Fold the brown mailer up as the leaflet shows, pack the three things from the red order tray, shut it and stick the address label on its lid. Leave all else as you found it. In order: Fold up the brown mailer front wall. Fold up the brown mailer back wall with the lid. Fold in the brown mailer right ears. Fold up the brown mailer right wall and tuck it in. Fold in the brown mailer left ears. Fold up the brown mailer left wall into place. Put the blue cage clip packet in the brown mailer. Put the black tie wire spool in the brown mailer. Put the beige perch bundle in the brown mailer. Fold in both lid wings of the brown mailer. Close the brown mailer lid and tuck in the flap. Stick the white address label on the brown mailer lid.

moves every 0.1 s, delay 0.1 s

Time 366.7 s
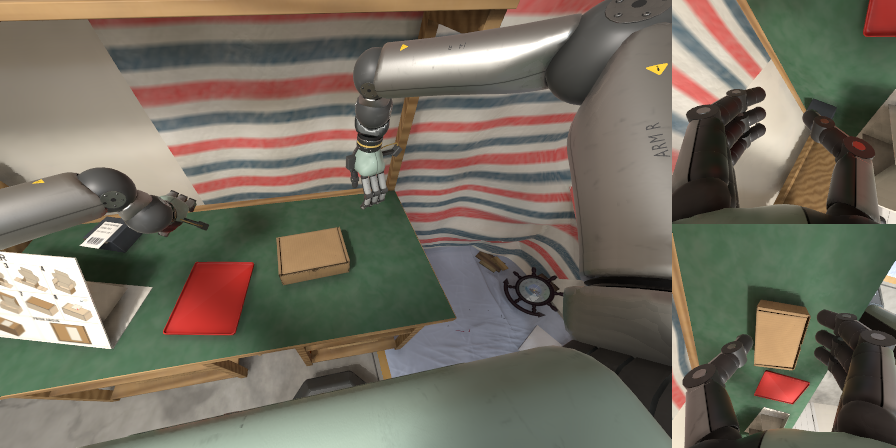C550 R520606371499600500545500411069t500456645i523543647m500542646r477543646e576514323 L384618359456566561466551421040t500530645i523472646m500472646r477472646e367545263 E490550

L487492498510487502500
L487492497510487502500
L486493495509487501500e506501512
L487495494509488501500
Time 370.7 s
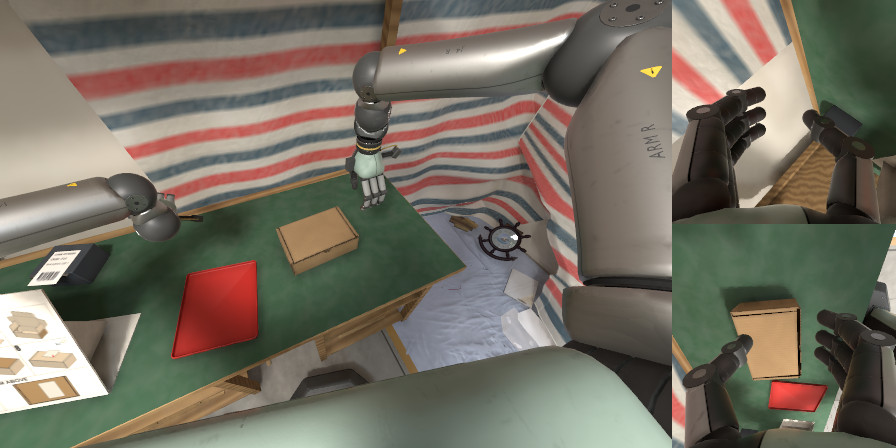C550 R520608370500600500545500411069t500456645i523543647m500542646r477543646e575516324 L374616357437552559486566426040t500530645i523472646m500472646r477472646e369548268 E490550

R501521499e497522501 L501520499e501521502
R501520499e498522501 L501520499e501521502
R501518499e498521501 L501518499e501521501
R501514499e497518500 L501513499e501518501
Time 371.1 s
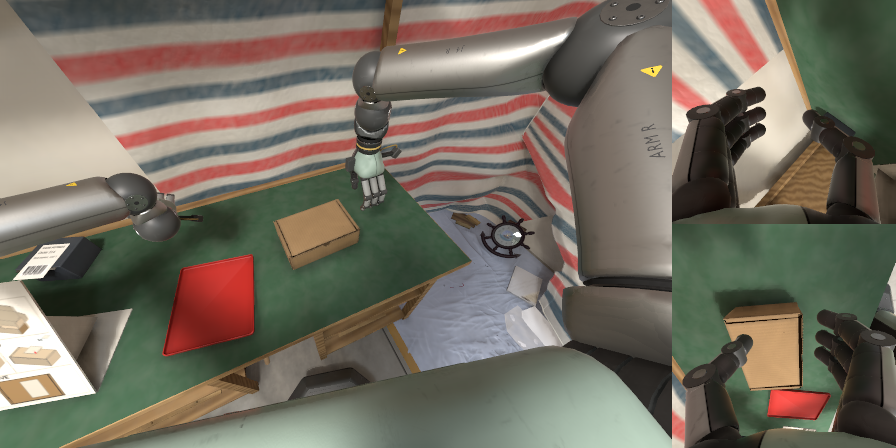C550 R520608371500600500545500411069t500456645i523543647m500542646r477543646e575515324 L374616357437552559486566426040t500530645i523472646m500472646r477472646e369548268 E490550

R501507499 L501506499
hold
hold
R501501498
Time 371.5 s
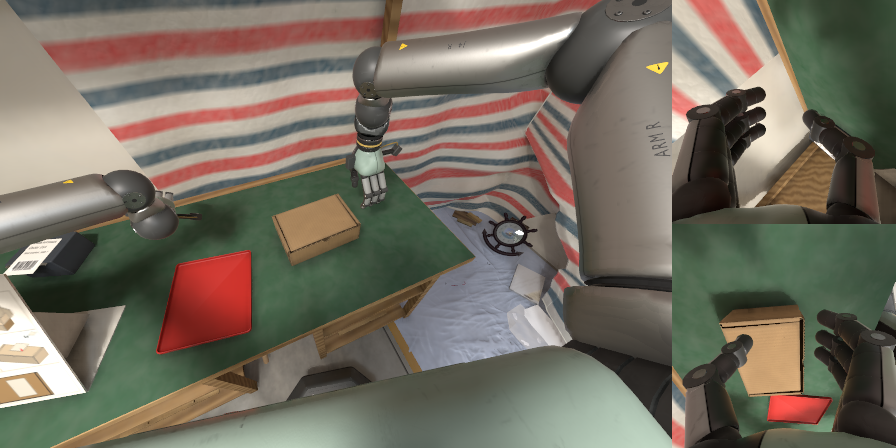C550 R520606371500600500545500411069t500456645i523543647m500542646r477543646e575514323 L374614357437552559486566426040t500530645i523472646m500472646r477472646e369546268 E490550

hold
hold
L503498505
L505496515
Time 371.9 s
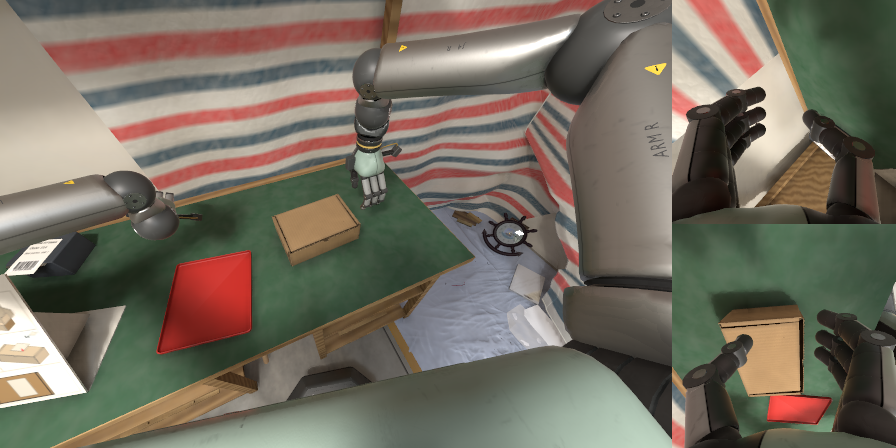C550 R520607370500600500545500411069t500456645i523543647m500542646r477543646e575514323 L374615358437552559486566426040t500530645i523472646m500472646r477472646e370546269 E490550

L505495522
L505495524
L505495524
L506494524
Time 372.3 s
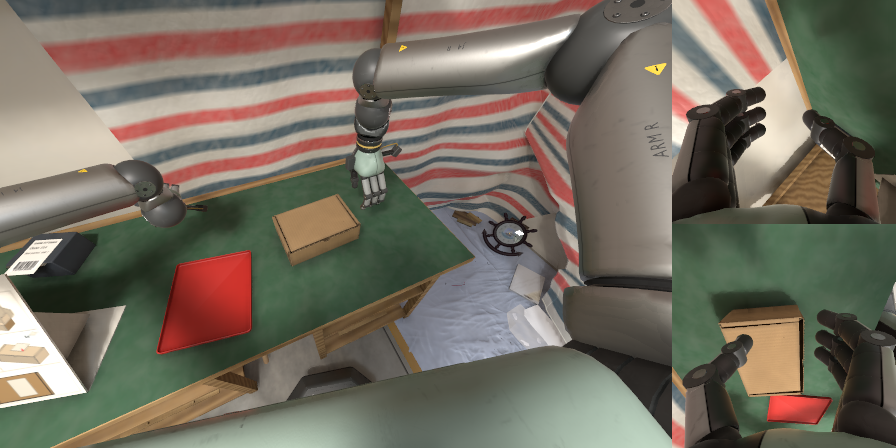C550 R520607370500600500545500411069t500456645i523543647m500542646r477543646e575514323 L375613367437552558486566426040t500530645i523472646m500472646r477472646e374546275 E490550

L506493524
L506493524
L504495518
hold
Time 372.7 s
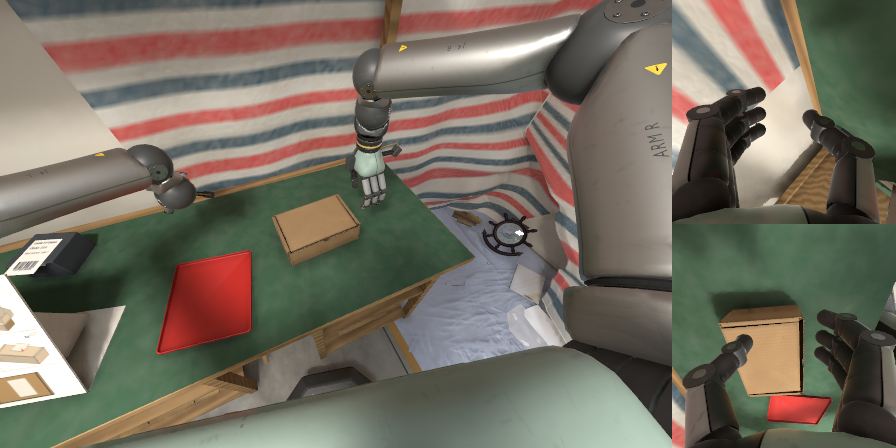C550 R520607370500600500545500411069t500456645i523543647m500542646r477543646e575514323 L377611378437552558486566426040t500530645i523472646m500472646r477472646e379546281 E490550

hold
hold
hold
hold
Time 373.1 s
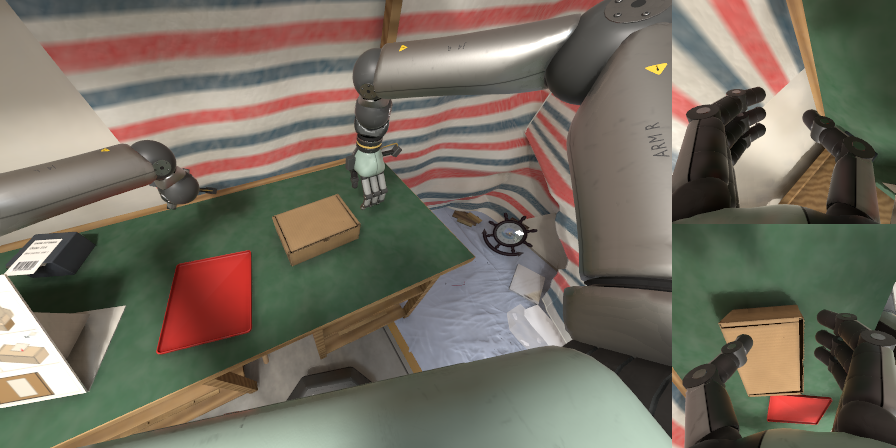C550 R520607370500600500545500411069t500456645i523543647m500542646r477543646e575514323 L377611379437552559486566426040t500530645i523472646m500472646r477472646e379546281 E490550

hold
Le499512498
L501499499e496526495
Le496532493
L500499499e497532493
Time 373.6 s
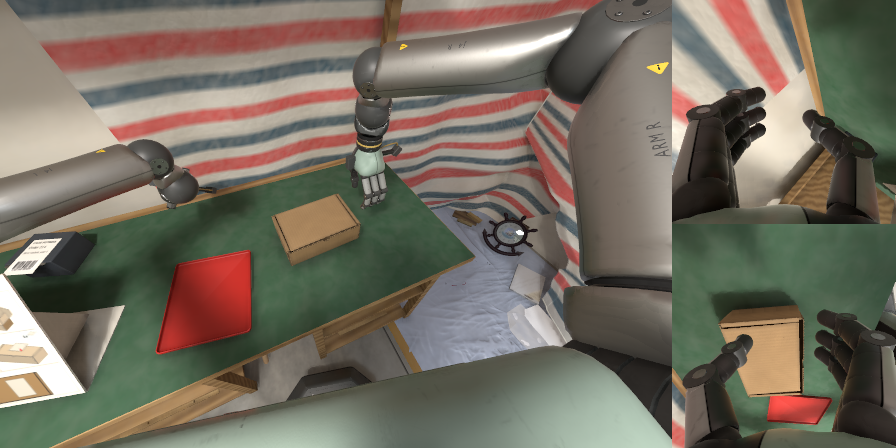C550 R520606370500600500545500411069t500456645i523543647m500542646r477543646e575513323 L378610379438552559486566426040t500530645i523472646m500472646r477472646e377554279 E490550

Le498531493
Le500531493
Le501530492
Le502529492
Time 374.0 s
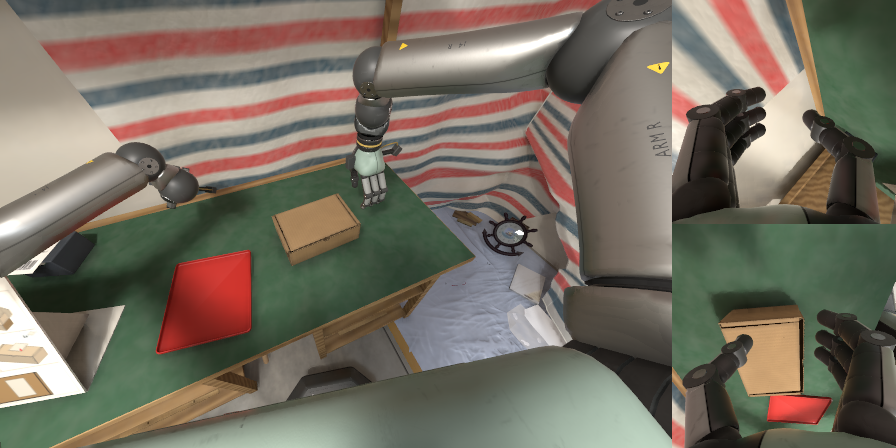C550 R520606370500600500545500411069t500456645i523543647m500542646r477543646e575513323 L377610379438552558486566426040t500530645i523472646m500472646r477472646e376567275 E490550

Le503528492
Le503527492
Le504525491
Le504522491
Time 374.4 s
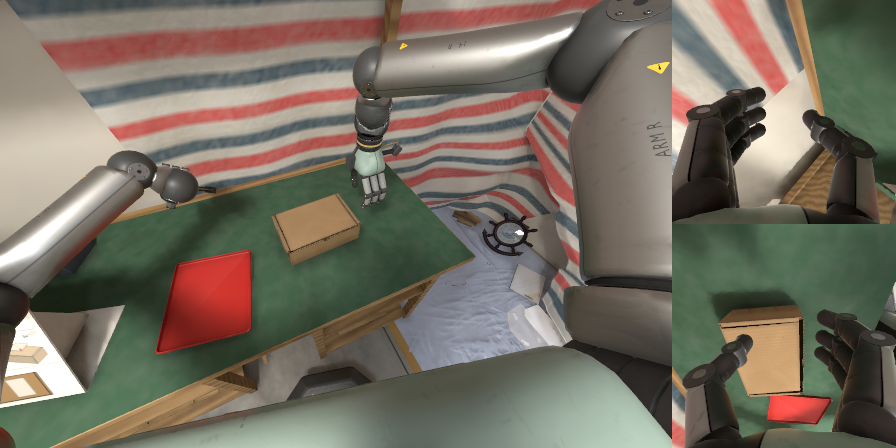C550 R520606370500600500545500411069t500456645i523543647m500542646r477543646e575513323 L377610379438552558486566426040t500530645i523472646m500472646r477472646e378579272 E490550

Le503520490
Le503518491
Le503516491
Le502513492
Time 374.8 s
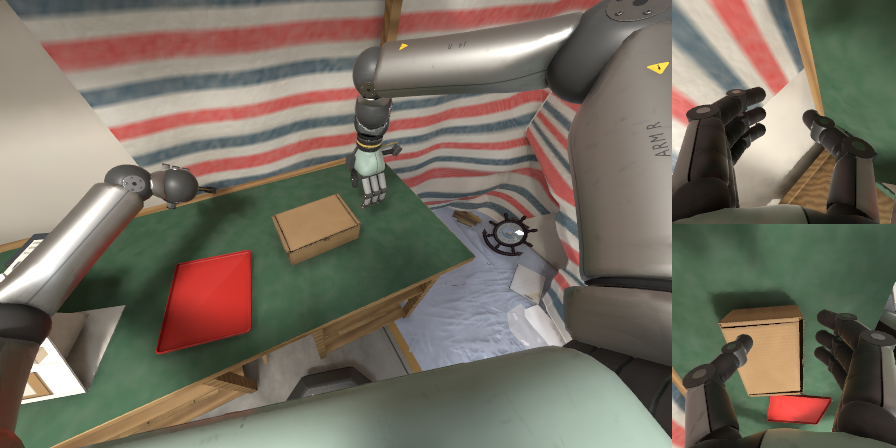C550 R520606370500600500545500411069t500456645i523543647m500542646r477543646e575513323 L377610379438552558486566426040t500530645i523472646m500472646r477472646e380589267 E490550

Le502511492
Le502510493
Le502508494
Le502507496
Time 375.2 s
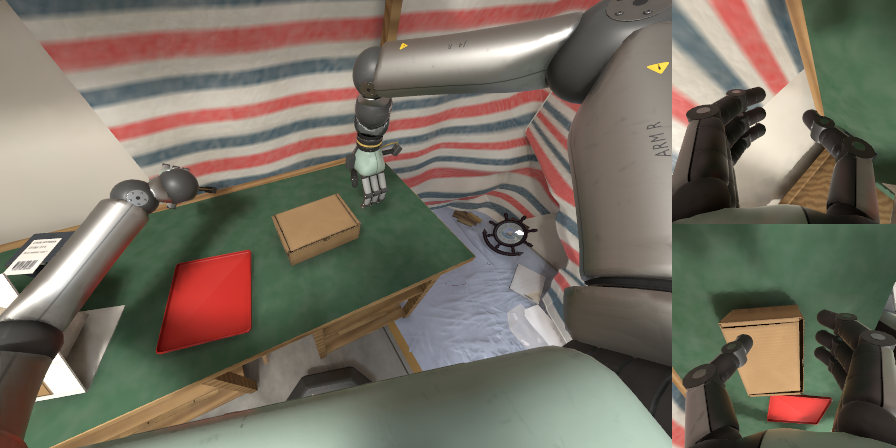C550 R520606370500600500545500411069t500456645i523543647m500542646r477543646e575513323 L377610379438552558486566426040t500530645i523472646m500472646r477472646e381594264 E490550

Le503507497
Le504507498
hold
hold
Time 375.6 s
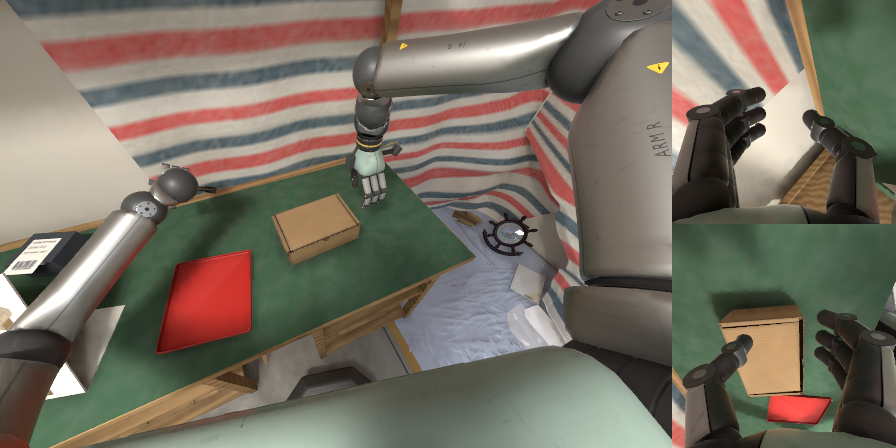C550 R520606370500600500545500411069t500456645i523543647m500542646r477543646e575513323 L377610379438552558486566426040t500530645i523472646m500472646r477472646e382597262 E490550

L500498499
hold
hold
hold
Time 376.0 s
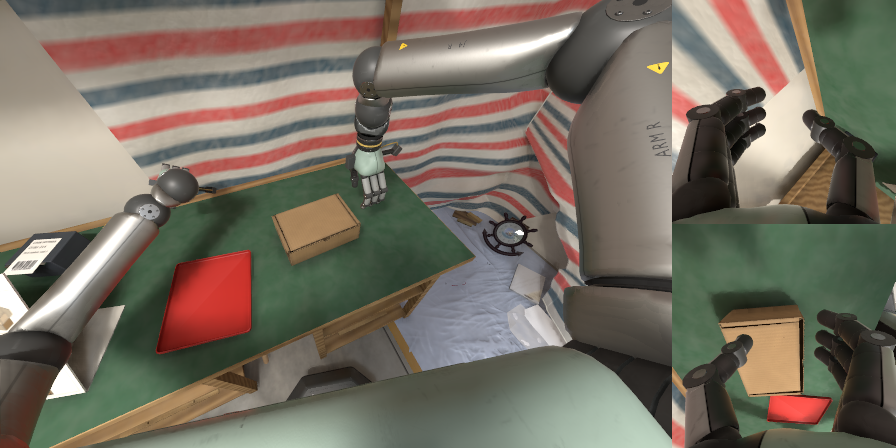C550 R520606370500600500545500411069t500456645i523543647m500542646r477543646e575513323 L377610379437552559486566426040t500530645i523472646m500472646r477472646e382597262 E490550

Le504504501
hold
Le507507502
Le509508503
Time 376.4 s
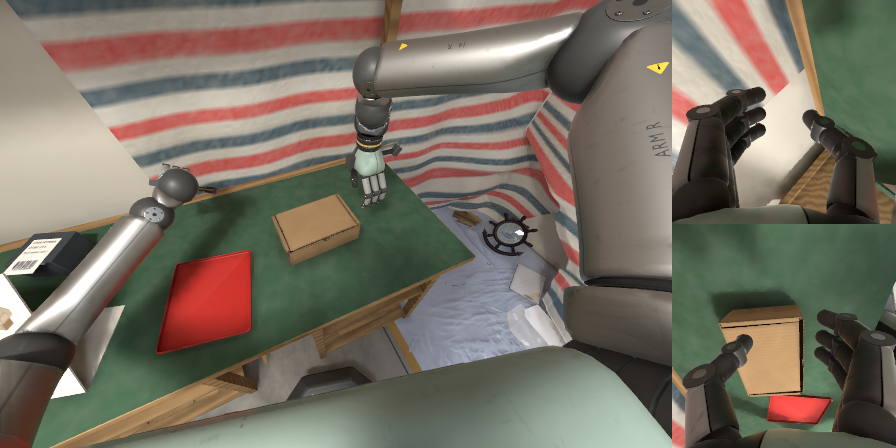C550 R520606370500600500545500411069t500456645i523543647m500542646r477543646e575513323 L377610379438552559486566426040t500530645i523472646m500472646r477472646e384599262 E490550

Le509507505
Le509506506
Le510506507
Le512506508
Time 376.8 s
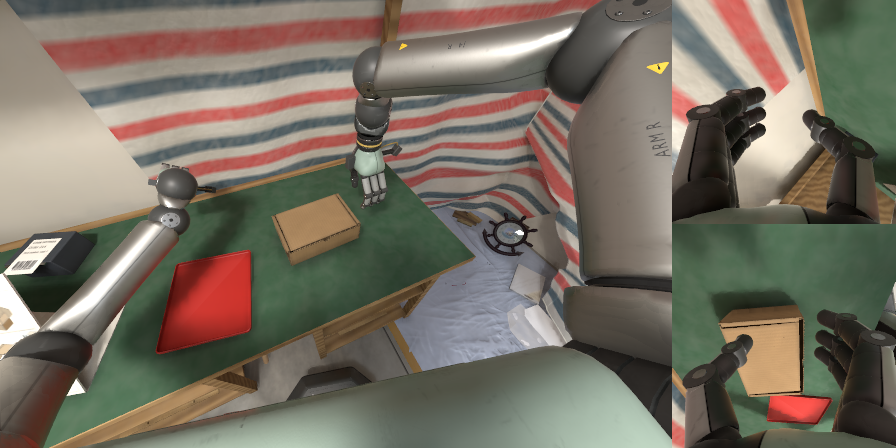C550 R520606370500600500545500411069t500456645i523543647m500542646r477543646e575513323 L377610379438552559486566426040t500530645i523472646m500472646r477472646e388602263 E490550

Le514507509
Le516508510
Le519509511
Le522509511
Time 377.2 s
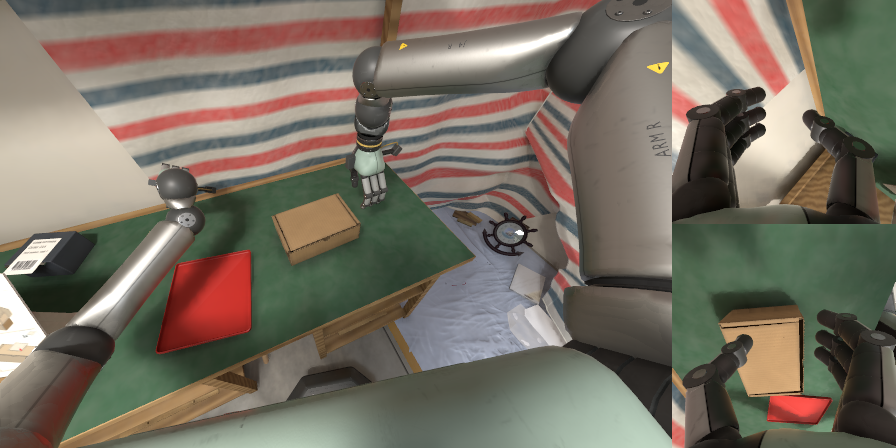C550 R520606370500600500545500411069t500456645i523543647m500542646r477543646e575513323 L377610379438552559486566426040t500530645i523472646m500472646r477472646e394606267 E490550

Le525511511
Le528512512
L501499499e532513511
Le537513511
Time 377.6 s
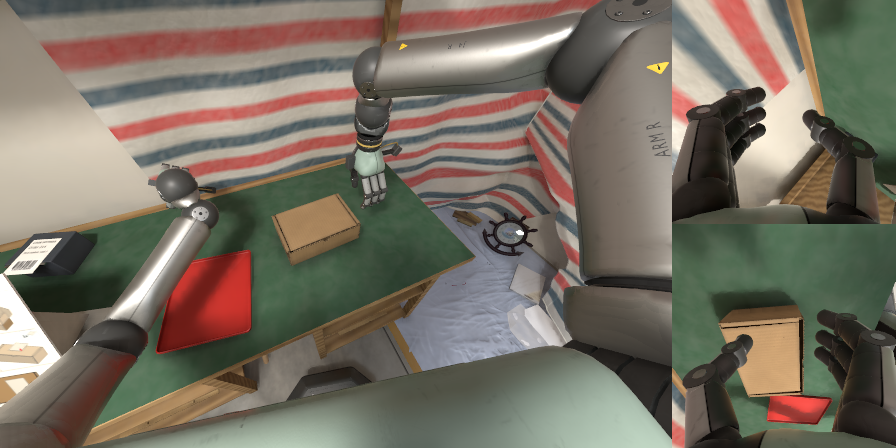C550 R520606370500600500545500411069t500456645i523543647m500542646r477543646e575513323 L377610379438552559486566427040t500530645i523472646m500472646r477472646e405611271 E490550

Le540513510
Le539511509
hold
hold
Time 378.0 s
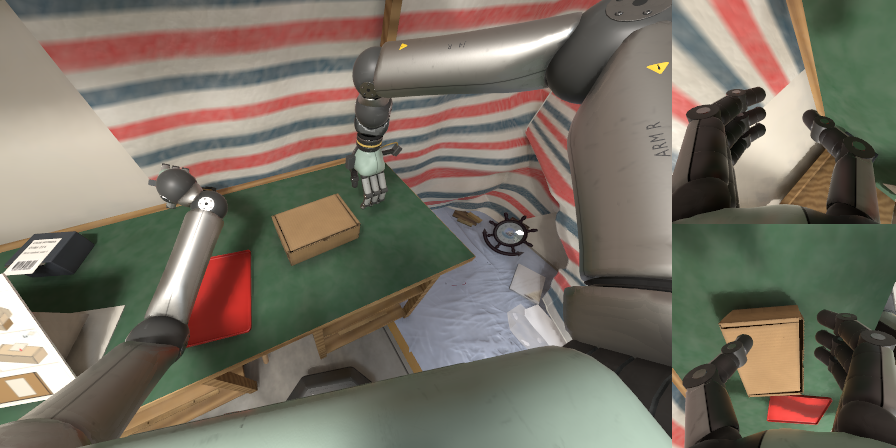C550 R520606370500600500545500411069t500456645i523543647m500542646r477543646e575513323 L377610379438552559485566426040t500530645i523472646m500472646r477472646e419616274 E490550

hold
hold
hold
L492500494504495501500t500497500i500503500m500503500r500503500
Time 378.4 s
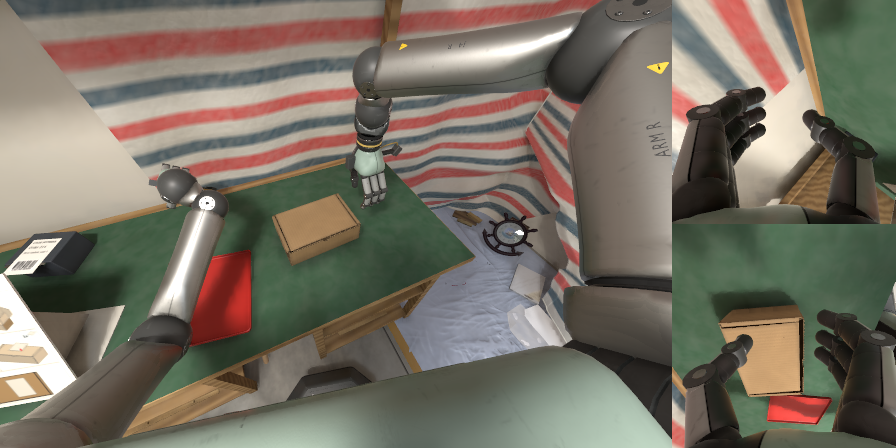C550 R520606370500600500545500411069t500456645i523543647m500542646r477543646e575513323 L377610379437552559485566426040t500530645i523472646m500472646r477472646e419616274 E490550

L484502488507490501500t500495500i500504500m500505500r500504500
L481503486508489501500i500504500r500504500
R500499499 L480502486508488501500t500495500i500504500m500504500r500504500
L479502486509488501500t500499500i500500501m500501500r500500501
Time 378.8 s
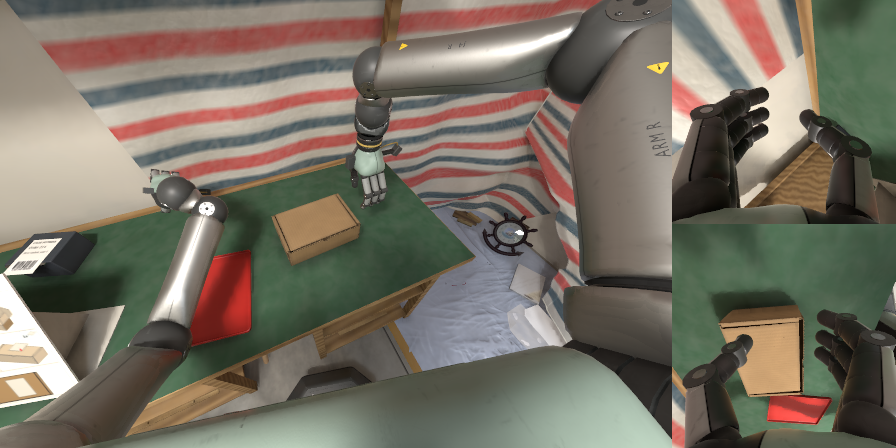C550 R520606371500600500545500411069t500456645i523543647m500542646r477543646e575513323 L369611374428544553496574433031t500525645i523476646m500477646r477476646e419618271 E490550

L479502486509488502500t500493498i500503499m500503499r500503499
L479503485508488502500t500498500i500502500m500502500r500502500
L480503485508489501500t500496499e508504498
L480503485508489501500t500491497i500505499m500504499r500505499e515505500
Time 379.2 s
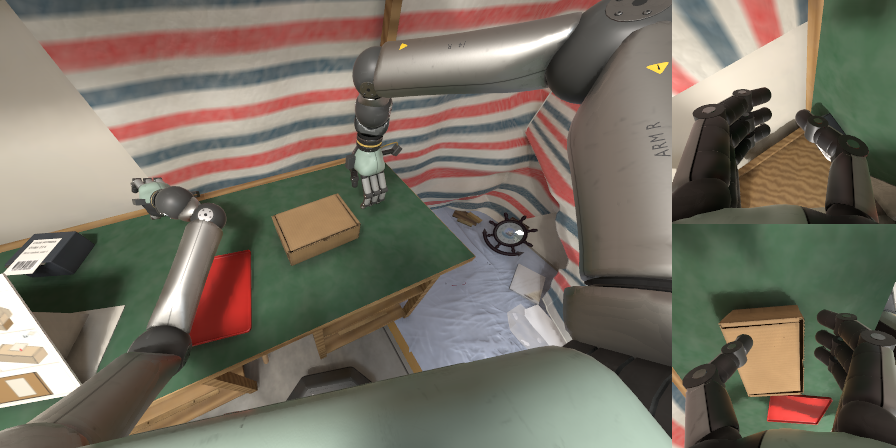C550 R520606371500600500545500411069t500456645i523543647m500542646r477543646e575513323 L360612368419537545505582443025t500522644i523478646m500479646r477478646e420619269 E490550

L481504484508488502500t500501500i500499500m500499500r500499500e516504501
L481504484509488502500t500503501i500500501m500499500r500500501e515503502
L479504483509488501500t500505502i500499501m500498501r500499501e515502503
L479503483508489501500e513501504
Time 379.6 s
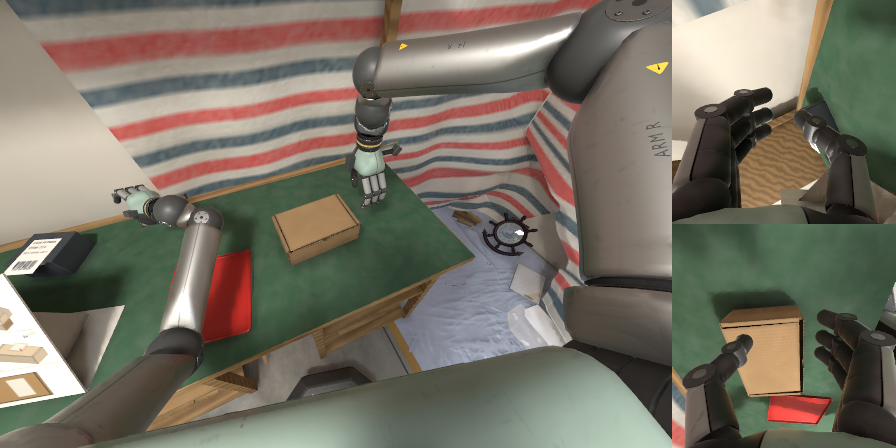C550 R520606371500600500545500411069t500456645i523543647m500542646r477543646e575513323 L350615361411530534513589456025t500521644i523479647m500479646r477479647e426621269 E490550

L481503482508489502500
L482504480508488502500e510499504
L482504478508488501500e513499505
L484504476509488501500e515499505
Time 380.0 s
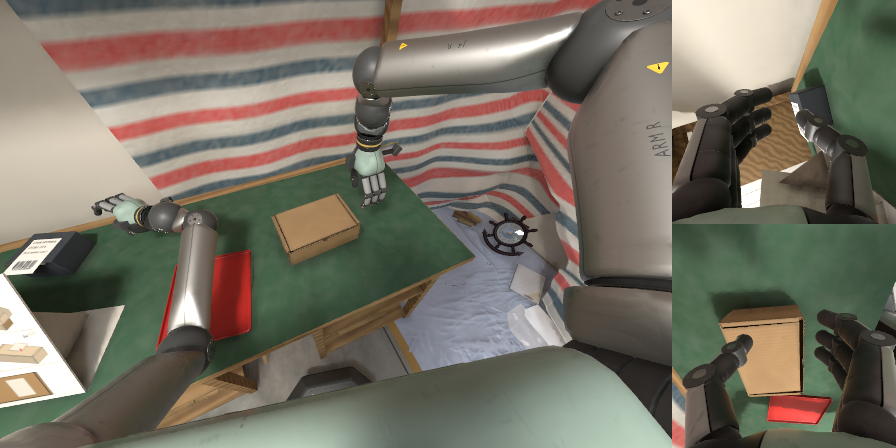C550 R520606371500600500545500411069t500456645i523543647m500542646r477543646e575513323 L342616352405525521518593469026t500522645i523479647m500479647r477479647e431621270 E490550

L486504474508488501500
L487505474508489501500e508500502
L487506472508489502500e512500503
L487507470508488502500
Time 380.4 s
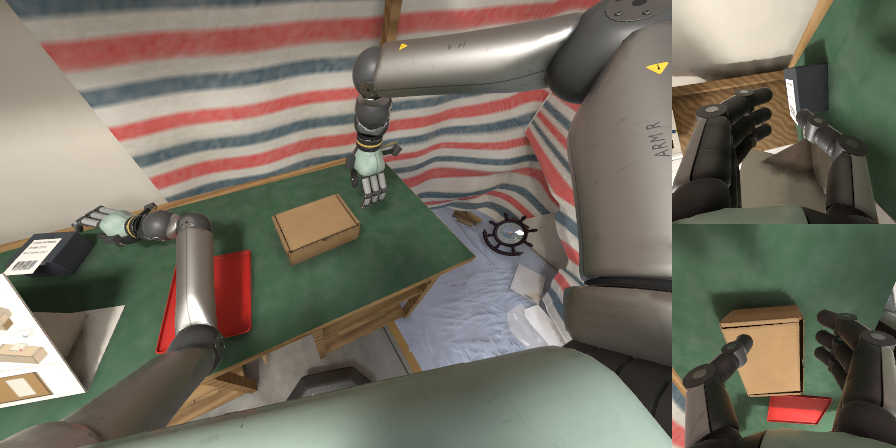C550 R520606371500600500545500411069t500456645i523543647m500542646r477543646e575513323 L336619341403521508520597484026t500523645i523479647m500479647r477479647e436622271 E490550

L488506469508488501500
L487507468509488501500e502500500
L488507470508489501500e508499503
L493505481505493501500
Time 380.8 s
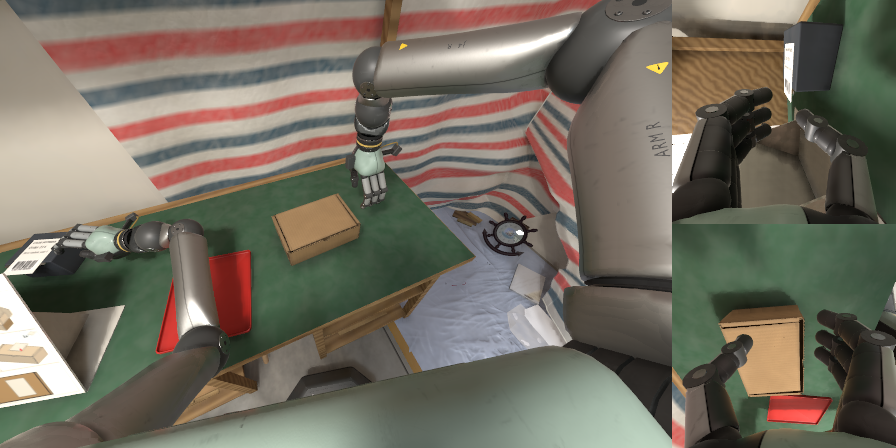C550 R520606371500600500545500411069t500456645i523543647m500542646r477543646e575513323 L330622327402519493520598500026t500523645i523479647m500479647r477479647e438622270 E490550

L498501493
hold
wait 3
L500498499
hold
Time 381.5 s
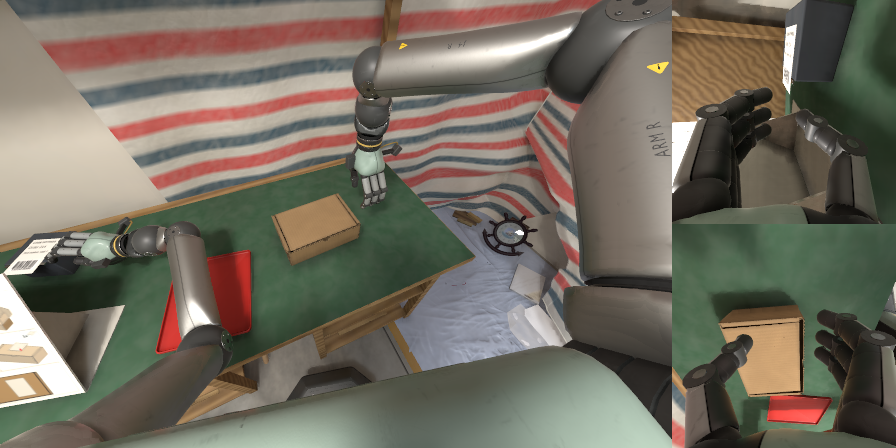C550 R520606371500600500545500411069t500456645i523543647m500542646r477543646e575513323 L330623326402519491519598502026t500523645i523479647m500479647r477479647e438622270 E490550

L500499499
hold
L500499499
L499499499
L492503497500500501500
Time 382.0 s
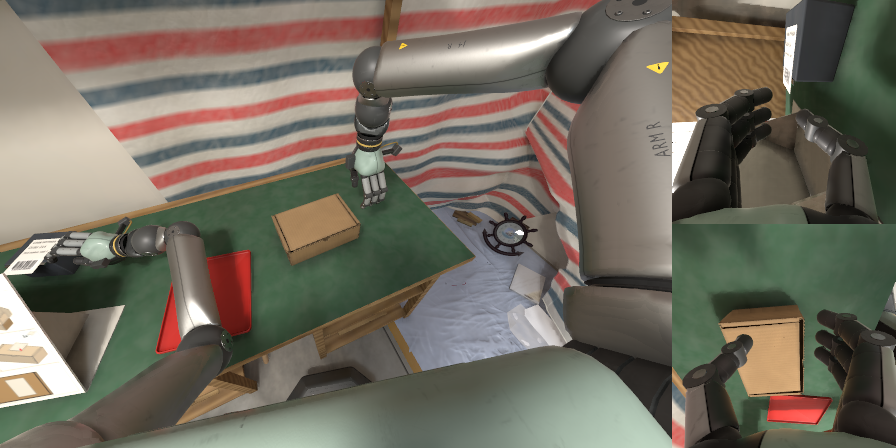C550 R520606371500600500545500411069t500456645i523543647m500542646r477543646e575513323 L329623326402519491519598502026t500523645i523479647m500479647r477479647e438622270 E490550

L486506496500499502500
L482508495499499503500
L482507495500500503500
L482507495500500503500
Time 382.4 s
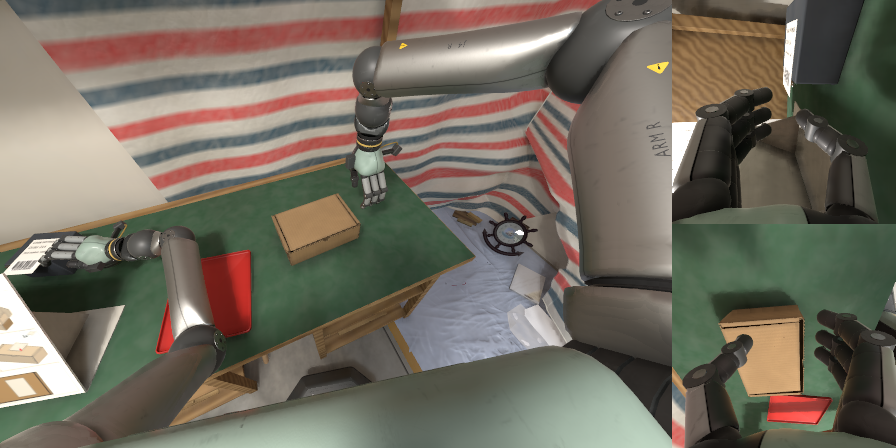C550 R520606371500600500545500411069t500456645i523543647m500542646r477543646e575513323 L322626324402515490515599501026t500523645i523479647m500479647r477479647e434622270 E490550

L482506495500499503500
L481506495500499503500
L482506495500500503500
L482507495500500503500
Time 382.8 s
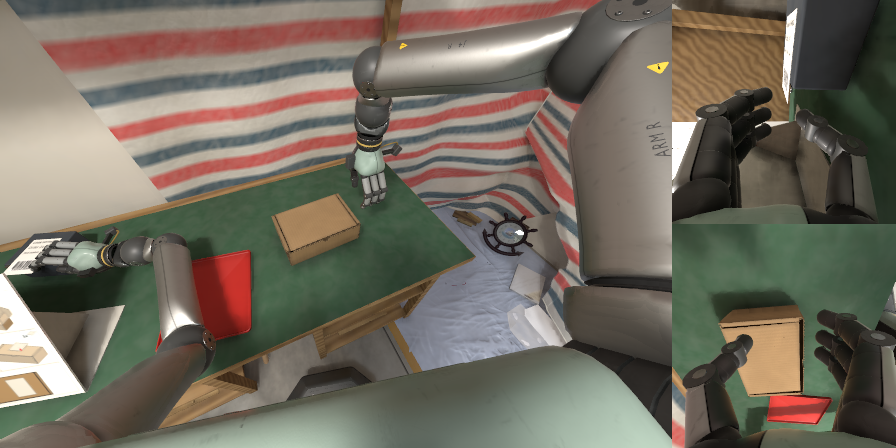C550 R520606371500600500545500411069t500456645i523543647m500542646r477543646e575513323 L314629322401510489510599501026t500523645i523479647m500479647r477479647e428621270 E490550

L484507495500500503500
L490503497
hold
hold
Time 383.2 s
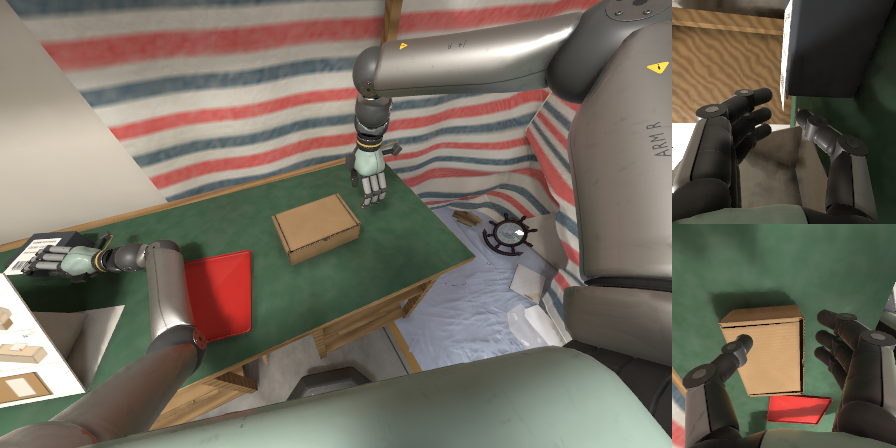C550 R520606371500600500545500411069t500456645i523543647m500542646r477543646e575513323 L309631321401508489508600501026t500523645i523479647m500479647r477479647e425621269 E490550

hold
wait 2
L496499499
L491499500500500501500
L488499500
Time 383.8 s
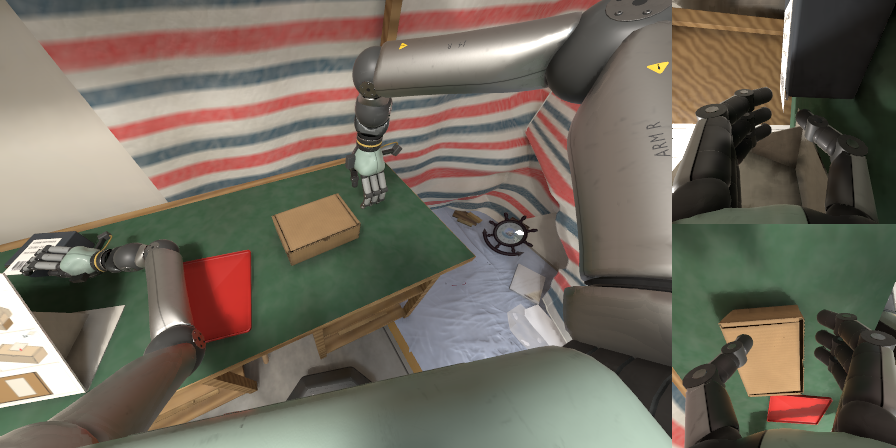C550 R520606371500600500545500411069t500456645i523543647m500542646r477543646e575513323 L307631321401507489507600501026t500523645i523479647m500479647r477479647e424620270 E490550

L489499500500500501500
L490499500
L490499499500500502500
L490499499
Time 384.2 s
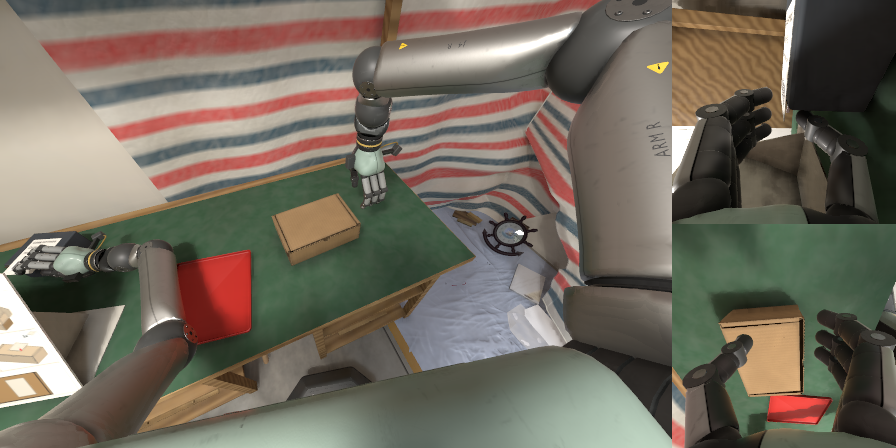C550 R520606371500600500545500411069t500456645i523543647m500542646r477543646e575513323 L303631321401505489505600501026t500523645i523479647m500479647r477479647e420618271 E490550

L491500499500500501500
L494499499
hold
hold
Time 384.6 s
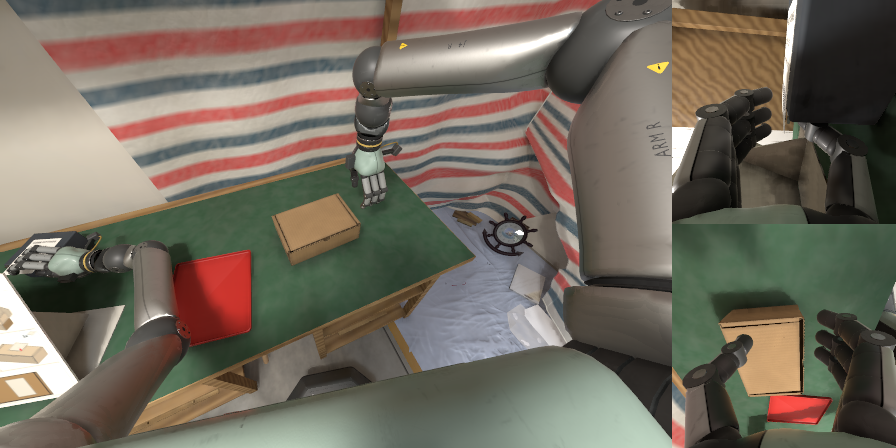C550 R520606371500600500545500411069t500456645i523543647m500542646r477543646e575513323 L300631321401504489504600501026t500523645i523479647m500479647r477479647e418616272 E490550

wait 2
Lt500499500i500502500m500502500r500502500
Lt500496500i500505500m500505500r500505500
Li500505500r500505500
Lt500496500i500505500m500505500r500505500
Lt500496500i500505500m500505500r500505500
